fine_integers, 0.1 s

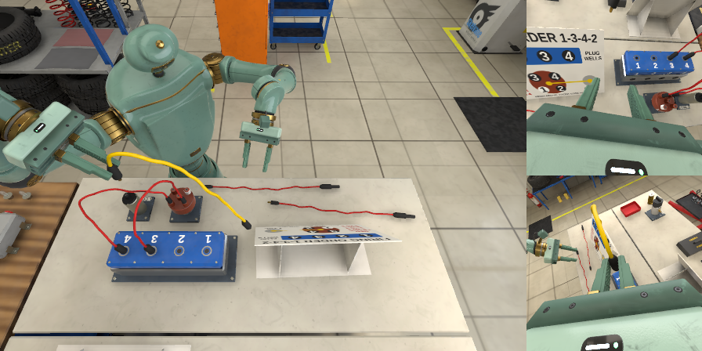R 511 -306 588, 70 39 -60, 49 -87 0, 15. L 573 -6 353, 36 -61 -71, -86 -50 0, 50. Base. Camera 882 -288 957, -37 38 -84, 71 70 1
51122,-30601,58834,-25333,-6695,-12768,1521,57329,-611,35304,22563,-12987,9282,5039,0,0,0

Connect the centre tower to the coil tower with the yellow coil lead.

51275,-28597,59411,-25285,-6695,-12814,0,57386,-618,35339,22565,-12982,9286,5039,2,3,0
